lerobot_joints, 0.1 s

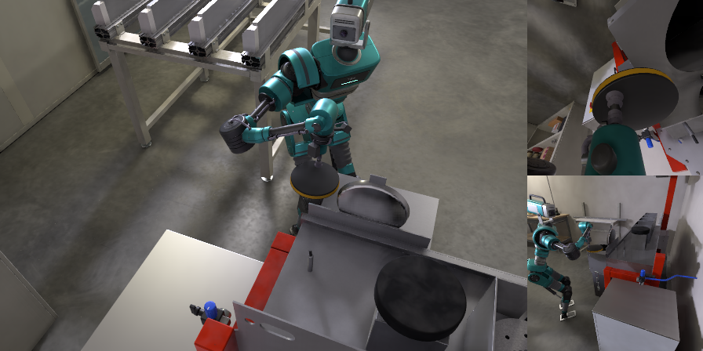R joints 97 62 -49 115 -97 115 -66, 376 -252 985, 9 -9 -99, 92 38 5, 0. Torso joints 391. Camera 1172 -709 1894, -65 23 -72, 37 93 -4
{"j1.pos": 96.8, "j2.pos": 62.3, "j3.pos": -48.9, "j4.pos": 114.6, "j5.pos": -96.5, "j6.pos": 115.4, "j7.pos": -66.3, "grip.pos": 0, "t1.pos": 390.6}

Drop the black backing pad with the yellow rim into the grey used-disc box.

{"j1.pos": 105.2, "j2.pos": 54.4, "j3.pos": -59.4, "j4.pos": 109.7, "j5.pos": -96.5, "j6.pos": 112.4, "j7.pos": -63.8, "grip.pos": 0, "t1.pos": 390.6}
